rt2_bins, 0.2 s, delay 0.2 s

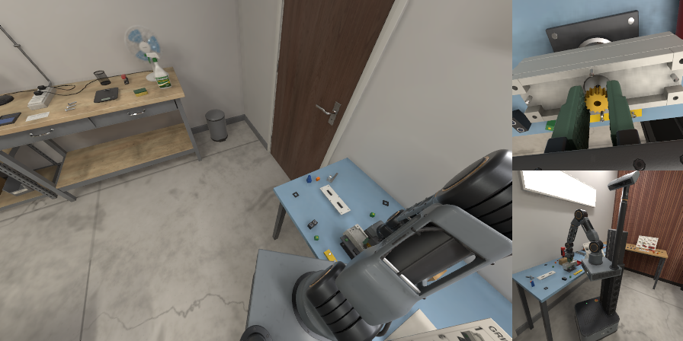R 278 -227 931, 0 0 -100, -83 -56 0, 21. Base. Camera 15 178 1617, 63 10 -77, 16 -99 0

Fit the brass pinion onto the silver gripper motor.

0 128 128 127 128 128 128 254 128 128 128
